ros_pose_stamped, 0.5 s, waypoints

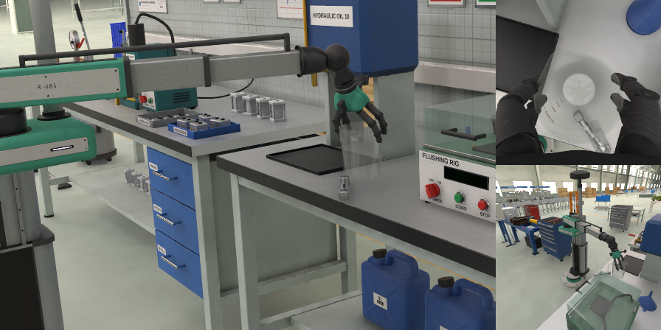R 305 932 133, -14 42 -90, 95 31 0, 101, tips 19 -59 147, 18 58 147, -18 63 148, -18 -62 147. Camera 2078 -405 610, -85 46 -24, 49 87 -7
pose: {position: {x: 0.3051, y: 0.9319, z: 0.1326}, orientation: {x: -0.572, y: -0.789, z: -0.133, w: 0.183}}
gripper: {position: 0.1009}
thumb: {thumb_x: 0.0186, thumb_y: -0.0592, thumb_z: 0.1473}
index: {index_x: 0.0184, index_y: 0.0577, index_z: 0.1469}
middle: {middle_x: -0.0184, middle_y: 0.0626, middle_z: 0.1476}
ring: {ring_x: -0.0184, ring_y: -0.0623, ring_z: 0.1472}

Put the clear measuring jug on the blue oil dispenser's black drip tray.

pose: {position: {x: 0.3048, y: 0.9314, z: 0.1716}, orientation: {x: -0.572, y: -0.789, z: -0.134, w: 0.183}}
gripper: {position: 0.0857}
thumb: {thumb_x: 0.0184, thumb_y: -0.0436, thumb_z: 0.1488}
index: {index_x: 0.0184, index_y: 0.0320, index_z: 0.1478}
middle: {middle_x: -0.0184, middle_y: 0.0410, middle_z: 0.1505}
ring: {ring_x: -0.0184, ring_y: -0.0364, ring_z: 0.1491}
